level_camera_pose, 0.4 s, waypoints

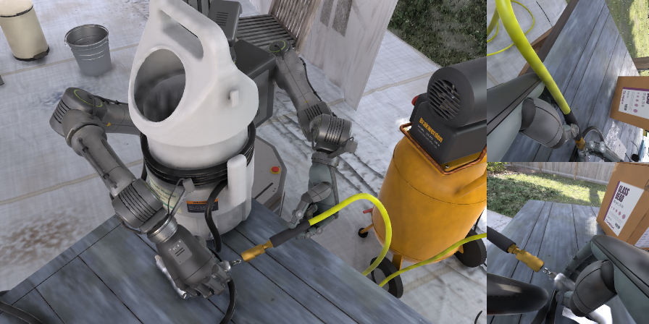R -51 830 464, 38 90 22, 51 0 -86, 23, tips 17 31 148, 23 73 149, 5 71 149, -15 68 144, -32 69 130. L 121 781 542, -72 15 -67, -51 -78 38, 5, tips 18 -40 148, 19 -71 149, 8 -53 75, -12 -51 66, -26 -49 61. Camera 1667, 0 72 69, 100 0 0
R487708366538590522551500414023t500500500i500500500m500500500r500500500l500500500 L530695386428515433449422538005t500500500i500500500m500500500r500500500l500500500

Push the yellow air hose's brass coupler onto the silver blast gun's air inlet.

R487707366538590522551500414008t504542483i500474489m501489495r500498500 L530696385428515433449423538000t503460481i507542477l501500500
